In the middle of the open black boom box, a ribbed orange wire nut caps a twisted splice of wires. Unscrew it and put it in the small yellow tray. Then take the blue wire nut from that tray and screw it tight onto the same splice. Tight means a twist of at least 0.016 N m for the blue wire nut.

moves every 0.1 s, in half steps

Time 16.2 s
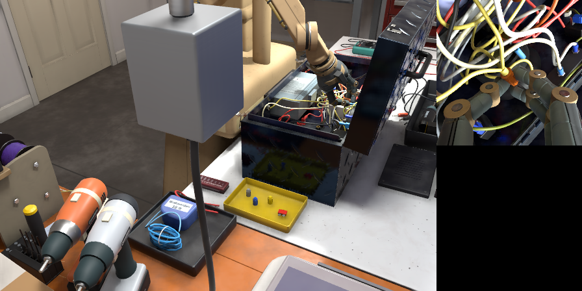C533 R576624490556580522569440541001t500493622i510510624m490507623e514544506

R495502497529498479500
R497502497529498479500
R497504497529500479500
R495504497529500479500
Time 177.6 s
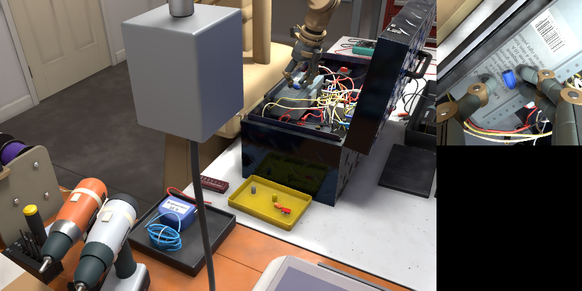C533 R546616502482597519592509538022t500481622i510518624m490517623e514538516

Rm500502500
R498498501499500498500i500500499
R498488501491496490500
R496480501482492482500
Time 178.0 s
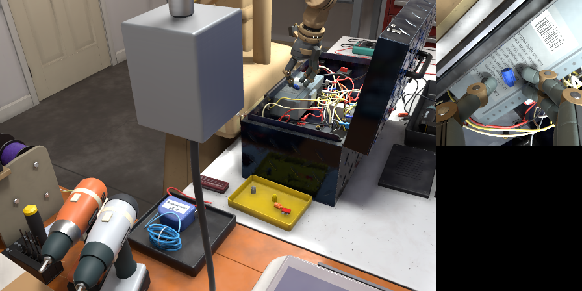C533 R546615502487598514592506540023t500481622i510518623m490518623e513536517

R494480502479490477500
R496486501478488475500
R496488501478488475500
R496488501476488475500
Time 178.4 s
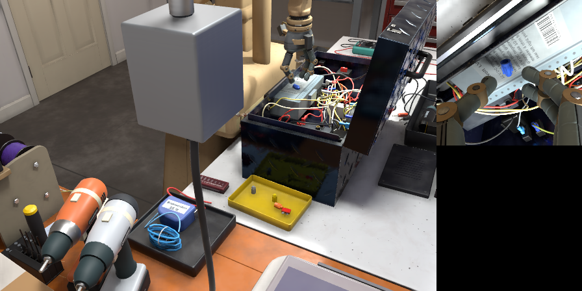C533 R546612502506600497588496547023t500481622i510518623m490518623e503528524

R496488501476490475500
R496490501479490477500
R496494501487492485500
hold
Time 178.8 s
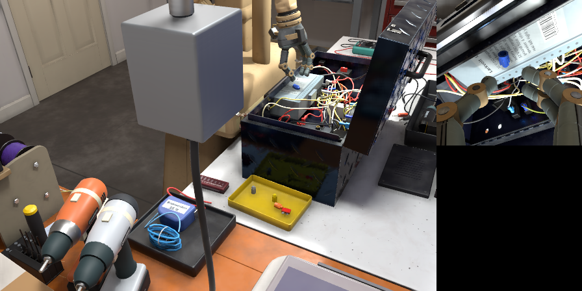C533 R546610502520597486584491553023t500481622i510518623m490518623e495524529

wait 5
R496500499
hold
hold
Rt500499500
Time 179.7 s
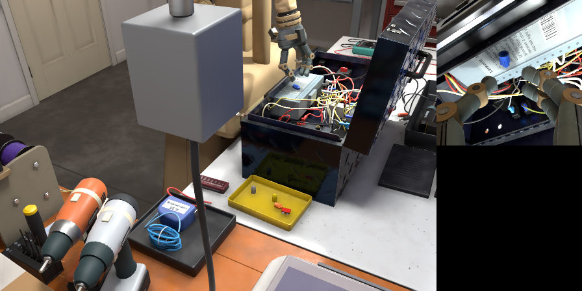C533 R546610502520597486584491553024t500481622i510518623m490518623e495524529

Rt500493502i500507502m500506502
Rt500479504i500521504m500521504
Rt500468503i500531503m500531503
Rt500464498i500537498m500538498
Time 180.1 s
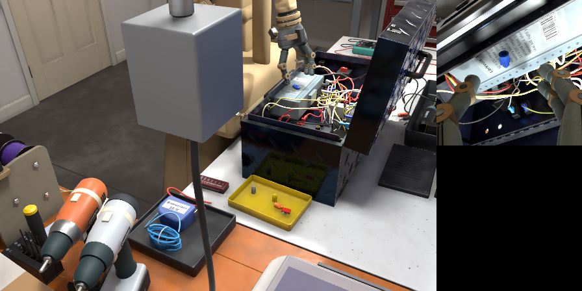C533 R546610502520597486584491553069t500458627i510540627m490540627e495524529

R498498499m500528496
Rt500484496i500517496
hold
hold
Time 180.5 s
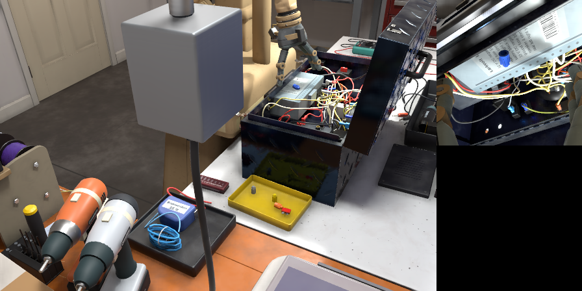C533 R546610502520597486584491553106t500437622i510562623m490562623e495524529

Rt500502500i500497500m500498500
Rt500508500i500491500m500492500
Rt500512500i500488500m500488500
Rt500511500i500489500m500489500
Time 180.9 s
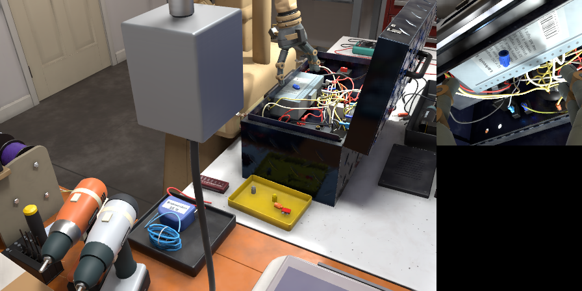C533 R546610502520597486584491553093t500446623i510552623m490553624e495524529

Rt500509500i500489500m500490500
Rt500507500i500488496m500489497
Rt500505499i500489493m500489494
Rt500505498i500488488m500489490
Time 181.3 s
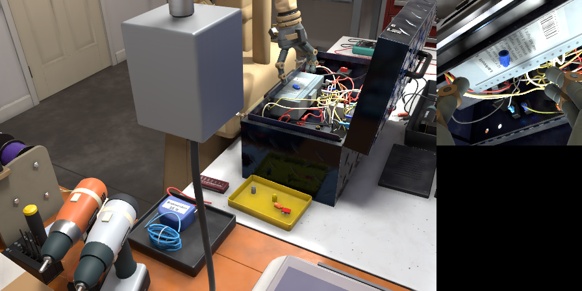C533 R546610502520597486584491553073t500454623i510540620m490541621e495524529

Rt500506495i500489489m500488488
Rt500508493i500489492m500489491
Rt500509490i500490496m500490495
Rt500512490i500491499m500491498
